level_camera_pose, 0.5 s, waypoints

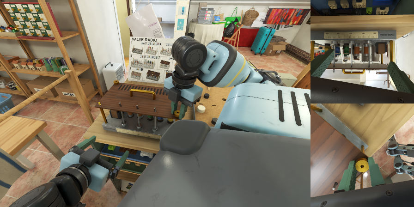R 81 321 332, -1 100 0, 68 1 -73, 25. L -148 372 226, 21 45 87, -92 -20 33, 110. Base. Head -55 40. Camera 1326, 0 64 77, 100 0 0
R520580333499600500568501427025 L463593306521545587408480533110 B500500500 E500500

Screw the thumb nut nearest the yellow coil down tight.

R520580333499600501516501401022 E504499
